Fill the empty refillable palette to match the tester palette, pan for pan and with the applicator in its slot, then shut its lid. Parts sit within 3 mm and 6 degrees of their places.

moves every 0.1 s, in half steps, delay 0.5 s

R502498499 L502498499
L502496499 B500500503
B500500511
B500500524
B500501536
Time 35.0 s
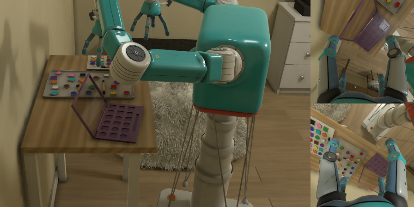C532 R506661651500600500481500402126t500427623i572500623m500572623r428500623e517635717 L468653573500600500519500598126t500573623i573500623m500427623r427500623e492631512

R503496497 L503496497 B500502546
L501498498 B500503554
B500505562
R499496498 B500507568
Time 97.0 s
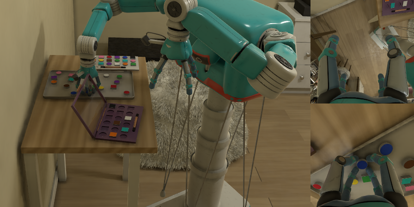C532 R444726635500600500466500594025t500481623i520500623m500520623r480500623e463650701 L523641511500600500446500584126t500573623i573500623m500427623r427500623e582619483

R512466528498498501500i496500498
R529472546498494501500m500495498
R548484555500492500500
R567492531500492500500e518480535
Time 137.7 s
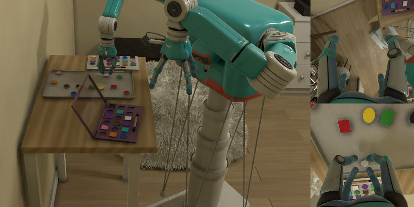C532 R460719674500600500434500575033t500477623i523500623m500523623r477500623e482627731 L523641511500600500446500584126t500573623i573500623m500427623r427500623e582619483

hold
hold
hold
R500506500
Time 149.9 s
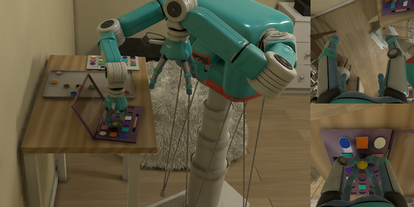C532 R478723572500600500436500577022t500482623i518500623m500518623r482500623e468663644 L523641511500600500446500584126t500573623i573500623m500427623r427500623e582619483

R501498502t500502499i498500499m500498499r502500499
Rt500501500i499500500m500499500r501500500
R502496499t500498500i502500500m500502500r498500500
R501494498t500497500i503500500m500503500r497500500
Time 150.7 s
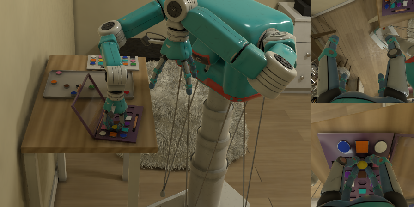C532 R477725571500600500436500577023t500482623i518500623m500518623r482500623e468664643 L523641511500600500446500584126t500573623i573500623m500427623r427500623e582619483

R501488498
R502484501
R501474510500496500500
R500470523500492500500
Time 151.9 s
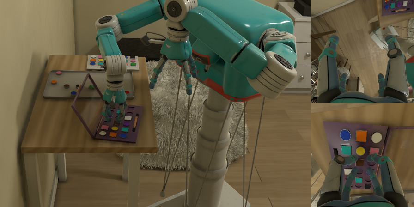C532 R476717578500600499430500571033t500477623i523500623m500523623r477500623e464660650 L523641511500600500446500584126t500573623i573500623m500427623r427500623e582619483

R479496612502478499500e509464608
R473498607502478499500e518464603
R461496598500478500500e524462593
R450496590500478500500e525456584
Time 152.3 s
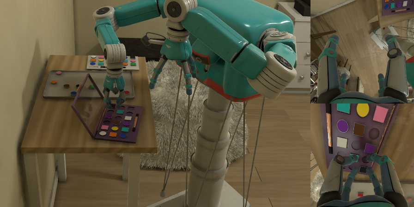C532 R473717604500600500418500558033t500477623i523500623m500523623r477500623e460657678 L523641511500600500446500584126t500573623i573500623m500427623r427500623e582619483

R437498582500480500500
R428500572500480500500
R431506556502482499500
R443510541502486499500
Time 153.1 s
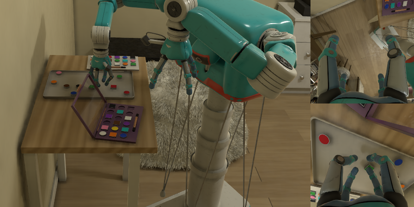C532 R455717642500600500405500531033t500477623i523500623m500523623r477500623e466643711 L523641511500600500446500584126t500573623i573500623m500427623r427500623e582619483

hold
hold
hold
R506502500501496502500
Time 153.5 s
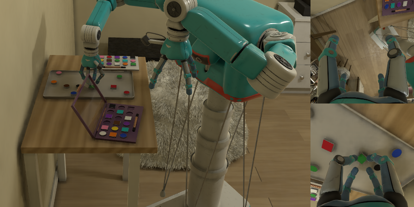C532 R446720648500600500403500524033t500477623i523500623m500523623r477500623e467643713 L523641511500600500446500584126t500573623i573500623m500427623r427500623e582619483

R510508499501494502500
R508512500500496500500
R502512501
R501514502
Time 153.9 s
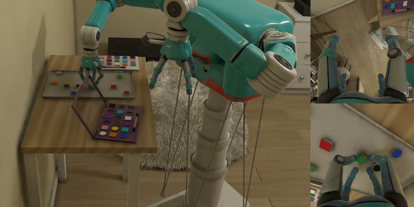C532 R446721648501600500403501523033t500477623i523500623m500523623r477500623e467643713 L523641511500600500446500584126t500573623i573500623m500427623r427500623e582619483

R502514501
R502510499
R500504500
hold
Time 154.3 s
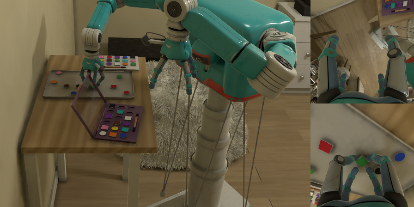C532 R447724648500600500402500520033t500477623i523500623m500523623r477500623e467645712 L523641511500600500446500584126t500573623i573500623m500427623r427500623e582619483

Rr499500500
Ri501500500
hold
Rt500505500i496500500m500496500r504500500
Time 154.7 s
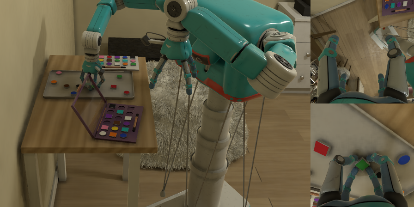C532 R447726647500600500402500520033t500477623i523500623m500523623r477500623e467646712 L523641511500600500446500584126t500573623i573500623m500427623r427500623e582619483

Rm500495500r505500500
Rt500505500i495500500m500495500
Rt500505500i495500500m500495500r505500500
Rt500505500i495500500m500495500r505500500
R501492502t500502499i498500499m500498499r502500499
R502486499t500503498i495500498m500495498r505500498
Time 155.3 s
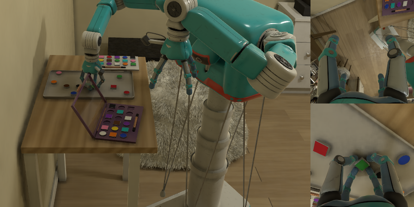C532 R447726648500600500402500520029t500479623i522500623m500522623r478500623e467646712 L523641511500600500446500584126t500573623i573500623m500427623r427500623e582619483

R511474489500498500500m500495497r505500497
R525466477i496500498
R548472458500496500500r504500498
R569482442500494500500
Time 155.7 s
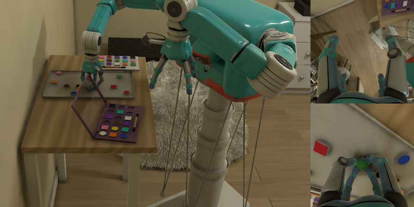C532 R447726648500600500402500520023t500482624i518500624m500519624r481500624e467646712 L523641511500600500446500584126t500573623i573500623m500427623r427500623e582619483

R578490431500494500500e478520452
R582496428500496500500
R584496427500496500500
R582496428500494500500
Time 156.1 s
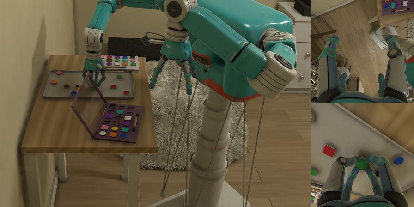C532 R452721643500600500402500518023t500482623i518500623m500518623r482500623e466645710 L523641511500600500446500584126t500573623i573500623m500427623r427500623e582619483

R581496426498494501500
R580500428500494500500
R568506440500496500500
R552510455500496500500
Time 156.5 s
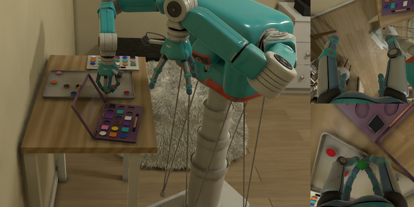C532 R470720628500600500401500515023t500482623i518500623m500518623r482500623e462652698 L523641511500600500446500584126t500573623i573500623m500427623r427500623e582619483

R530512473
R512514490
R504510499
R500504500
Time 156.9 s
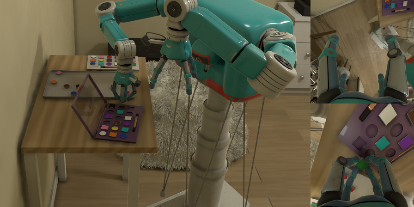C532 R486721613500600500401500510023t500482623i518500623m500518623r482500623e461660680 L523641511500600500446500584126t500573623i573500623m500427623r427500623e582619483

R500500500
hold
hold
hold
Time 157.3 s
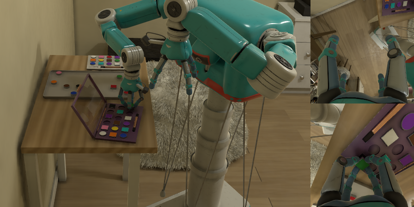C532 R490724610500600500400500509023t500482623i518500623m500518623r482500623e462664676 L523641511500600500446500584126t500573623i573500623m500427623r427500623e582619483

R501498502t500502499i498500499m500498499r502500499
Rt500499500i499500500m500499500r501500500
R502496499t500498500i502500500m500501500r498500500
R503494497t500497500i503500500m500503500r497500500
R506494492t500496500i504500500m500504500r496500500
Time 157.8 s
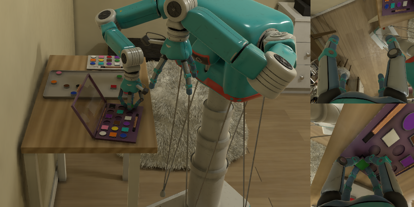C532 R490725609500600500400500509023t500482623i518500623m500518623r482500623e462664676 L523641511500600500446500584126t500573623i573500623m500427623r427500623e582619483

R509496489e498496486
R509496489
R508494492
R505488496
R501480502
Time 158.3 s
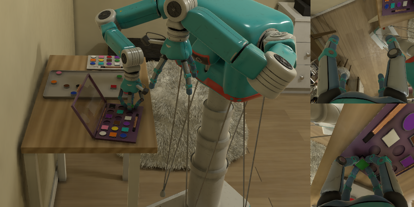C532 R490725609500600500400500509026t500480623i520500623m500520623r480500623e462664675 L523641511500600500446500584126t500573623i573500623m500427623r427500623e582619483

R499474511500508500500
R498470521500516500500
R493470541500524500500
R490474561500532500500
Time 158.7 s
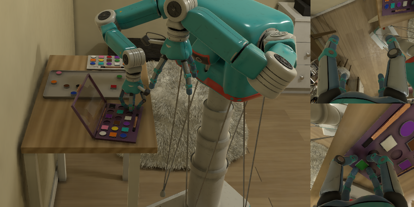C532 R492724607500600500400500509032t500477623i523500623m500523623r477500623e462664672 L523641511500600500446500584126t500573623i573500623m500427623r427500623e582619483

R489482572500536500500
R487490574500536500500
R485496575500536500500
R485500573500536500500
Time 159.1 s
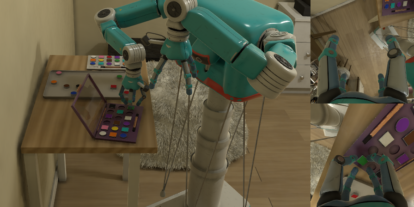C532 R491719610500600500401500517032t500477623i523500623m500523623r477500623e461661677 L523641511500600500446500584126t500573623i573500623m500427623r427500623e582619483

R487506566500532500500
R488510553500526500500
R493512535500518500500
R498510517500512500500
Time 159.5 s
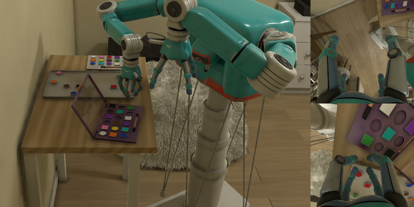C532 R488717625500600500409500542032t500477623i523500623m500523623r477500623e463657695 L523641511500600500446500584126t500573623i573500623m500427623r427500623e582619483

R500506506
R501502504500504500500
hold
hold
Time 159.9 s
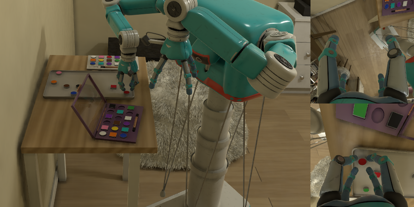C532 R484719638500600500421500561032t500477623i523500623m500523623r477500623e467654708 L523641511500600500446500584126t500573623i573500623m500427623r427500623e582619483

hold
R502506499
R504518499
R504522499e500512494
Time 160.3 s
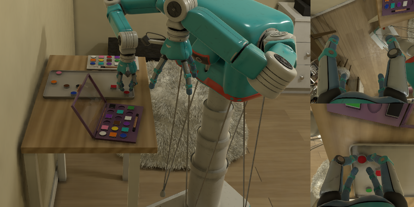C532 R484720639500600500424500565032t500477623i523500623m500523623r477500623e468655709 L523641511500600500446500584126t500573623i573500623m500427623r427500623e582619483

R502520499e498506494
R500514500e501506498
R501508502
hold
Ri501500500
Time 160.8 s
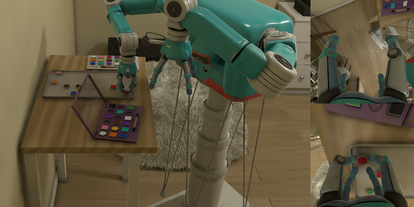C532 R485723639500600500424500565032t500477623i523500623m500523623r477500623e468657708 L523641511500600500446500584126t500573623i573500623m500427623r427500623e582619483

Rm500501500
hold
Rt500505500i496500500m500496500r504500500
Rt500506500i495500500m500495500r505500500
